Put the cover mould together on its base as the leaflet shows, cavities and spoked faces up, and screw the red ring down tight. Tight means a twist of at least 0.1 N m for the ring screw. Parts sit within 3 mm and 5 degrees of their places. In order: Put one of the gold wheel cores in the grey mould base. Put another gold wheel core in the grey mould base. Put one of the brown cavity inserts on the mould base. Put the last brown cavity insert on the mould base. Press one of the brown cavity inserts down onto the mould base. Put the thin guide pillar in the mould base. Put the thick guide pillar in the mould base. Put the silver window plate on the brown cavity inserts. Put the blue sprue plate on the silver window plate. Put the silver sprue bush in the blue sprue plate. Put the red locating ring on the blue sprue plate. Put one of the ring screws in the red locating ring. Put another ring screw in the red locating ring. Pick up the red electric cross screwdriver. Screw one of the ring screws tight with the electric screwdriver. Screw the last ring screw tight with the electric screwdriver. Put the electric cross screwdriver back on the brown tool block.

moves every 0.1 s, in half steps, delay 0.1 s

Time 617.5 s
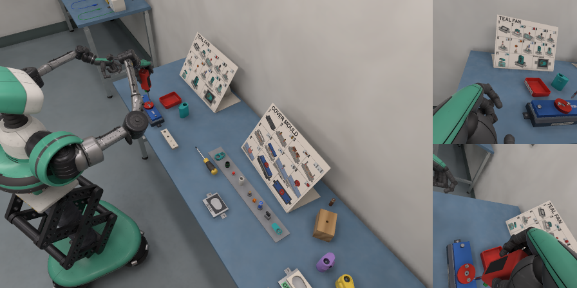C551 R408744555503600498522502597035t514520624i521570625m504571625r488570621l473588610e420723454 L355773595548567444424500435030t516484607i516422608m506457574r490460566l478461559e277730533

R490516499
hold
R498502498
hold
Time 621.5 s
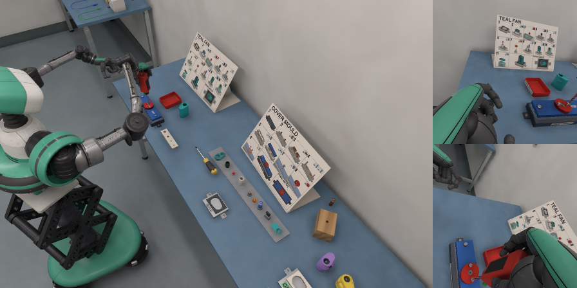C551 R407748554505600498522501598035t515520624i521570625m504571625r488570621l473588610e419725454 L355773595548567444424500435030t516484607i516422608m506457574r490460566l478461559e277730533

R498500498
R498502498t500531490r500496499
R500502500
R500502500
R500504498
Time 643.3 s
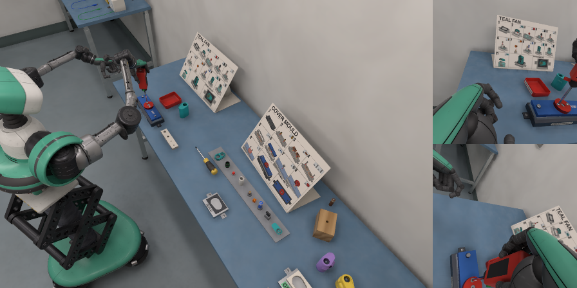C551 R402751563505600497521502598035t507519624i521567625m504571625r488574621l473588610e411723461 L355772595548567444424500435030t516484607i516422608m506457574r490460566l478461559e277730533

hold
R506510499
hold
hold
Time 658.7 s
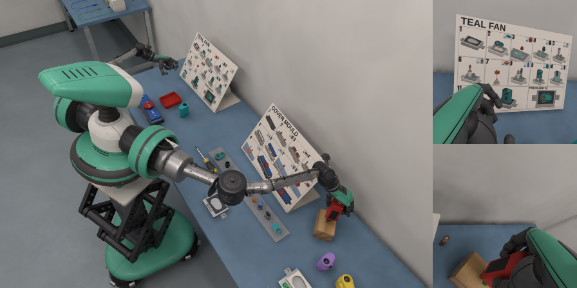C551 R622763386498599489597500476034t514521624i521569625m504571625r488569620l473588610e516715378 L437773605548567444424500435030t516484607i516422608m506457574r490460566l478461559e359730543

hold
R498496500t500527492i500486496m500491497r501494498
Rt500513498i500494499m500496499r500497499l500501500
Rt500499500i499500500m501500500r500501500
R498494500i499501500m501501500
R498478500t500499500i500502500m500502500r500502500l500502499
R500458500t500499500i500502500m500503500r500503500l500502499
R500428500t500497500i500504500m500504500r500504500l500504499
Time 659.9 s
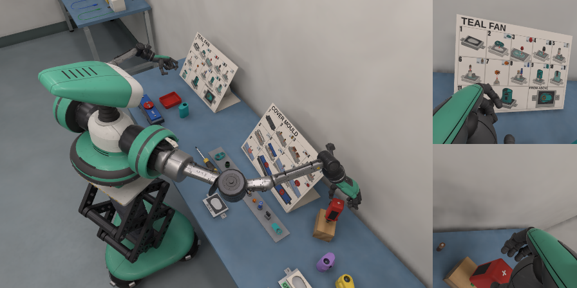C551 R620744386498600494597500477060t514509625i520584626m504585625r487584622l472599605e514711375 L437773605548567444424500435030t516484607i516422608m506457574r490460566l478461559e359730543

R450470483538490498500t501497500l499502499
R444488483540488500500e436464424
R444494483542488500500i501500500l499501500
R446496485542490500500l500499500
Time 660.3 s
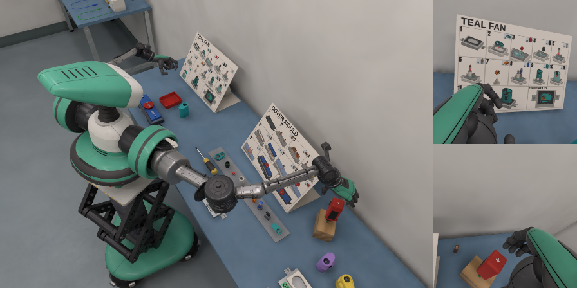C551 R611737384501599515599502484070t515504625i520589626m504589625r487589622l472601604e505704364 L437772605548567444424500435030t516484607i516422608m506457574r490460566l478461559e359730543

R446496485542490498500l500498501
R446494485542490498500l500497501
R448492483540488498500l500496502
R450494485538488498500
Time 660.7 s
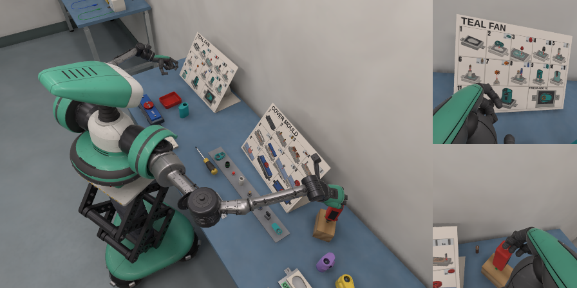C551 R599735382501589545600502493070t515504625i521589626m504589625r487589622l472598605e491705351 L437773605548567444424500435030t516484607i516422608m506457574r490460566l478461559e359730543

R455494488536490498500
R461496490532492499500l501496502
R469496491526492499500
R475498492520494500500
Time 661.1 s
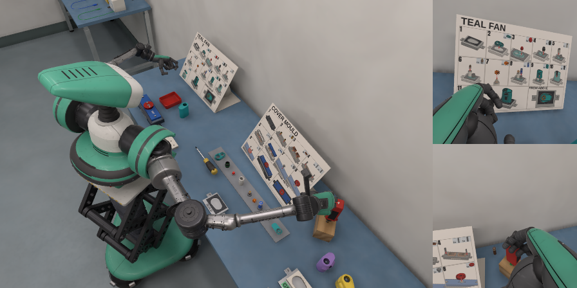C551 R591734381500576564600500500070t515504625i521589626m504589625r487589622l472594607e484712346 L437773605548567444424500435030t516484607i516422608m506457574r490460566l478461559e359730543

R481498496514496501500l500498501
R490498497508498499500
hold
hold
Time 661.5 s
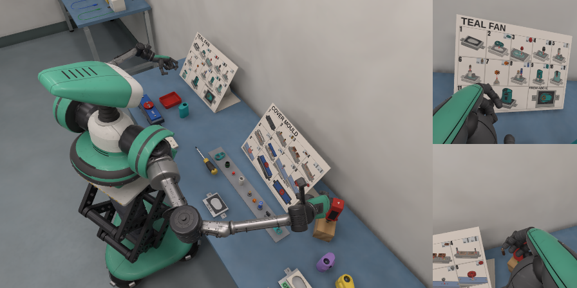C551 R587734380499571571600500502070t515504625i521589626m504589625r487589622l473591608e481714345 L437773605548567444424500435030t516484607i516422608m506457574r490460566l478461559e359730543

hold
hold
hold
R500502498
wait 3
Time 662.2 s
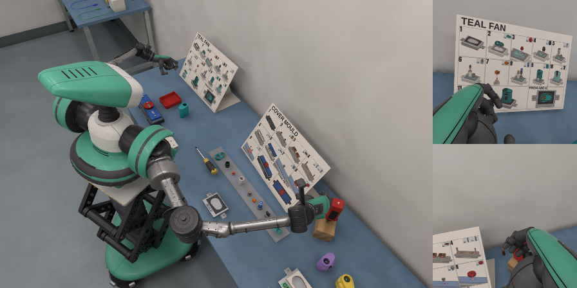C551 R587734380499571571600500502070t515504625i521589626m504589625r487589622l473591609e482715345 L437773605548567444424500435030t516484607i516422608m506457574r490460566l478461559e359730543

hold
hold
hold
hold
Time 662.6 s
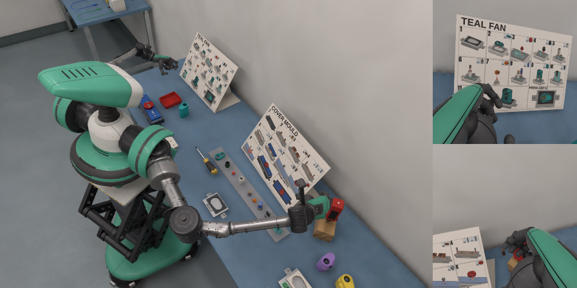C551 R587734380499571571600500502070t515504625i521589626m504589625r487589622l473591609e482715345 L437773605548567444424500435030t516484607i516422608m506457574r490460566l478461559e359730543

hold
hold
hold
hold
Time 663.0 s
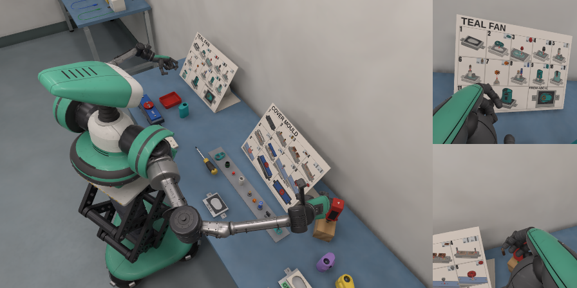C551 R587734380499571571600500502070t515504625i521589626m504589625r487589622l473591609e482715345 L437773605548567444424500435030t516484607i516422608m506457574r490460566l478461559e359730543

done
